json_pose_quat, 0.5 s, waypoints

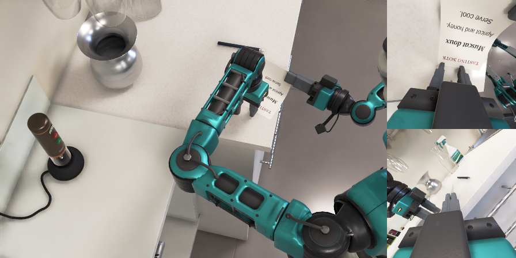R 481 -34 954, 91 42 -1, 34 -74 -59, 2. L 483 104 923, 0 0 -100, -91 -42 0, 35. Camera -94 521 2168, 42 -19 -89, -51 -86 -6
{"right": {"position": [0.481, -0.034, 0.954], "rotation": [0.356, -0.708, 0.068, -0.606], "gripper": 0.002}, "left": {"position": [0.483, 0.104, 0.923], "rotation": [0.000, 0.844, -0.537, 0.001], "gripper": 0.035}}

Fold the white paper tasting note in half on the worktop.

{"right": {"position": [0.476, -0.022, 0.965], "rotation": [0.251, -0.712, -0.053, -0.654], "gripper": 0.000}, "left": {"position": [0.483, 0.104, 0.921], "rotation": [0.000, 0.844, -0.536, 0.000]}}
